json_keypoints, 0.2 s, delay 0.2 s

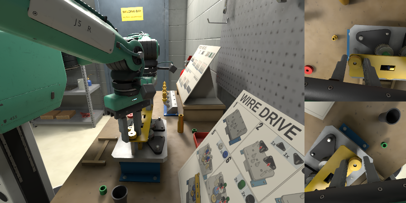R 528 -44 145, 0 0 -100, -45 -89 0, 33. L 516 166 145, 0 1 -100, 8 -100 -1, 33. Base. Camera 693 -383 379, -27 90 -36, 96 27 -4
{"right": {"points": [527.8, -43.7, 264.8, 540.0, -20.0, 144.8, 515.8, -67.7, 144.8]}, "left": {"points": [516.6, 165.4, 265.0, 518.4, 139.9, 144.8, 514.2, 192.5, 145.1]}, "base": [0.0, 0.0, 0.000]}

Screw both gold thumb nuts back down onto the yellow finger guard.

{"right": {"points": [528.1, -43.9, 264.5, 514.7, -20.5, 144.5, 541.3, -66.9, 144.4]}, "left": {"points": [516.0, 164.8, 265.9, 538.6, 152.8, 145.7, 492.4, 178.2, 146.1]}, "base": [0.2, -0.2, 0.000]}
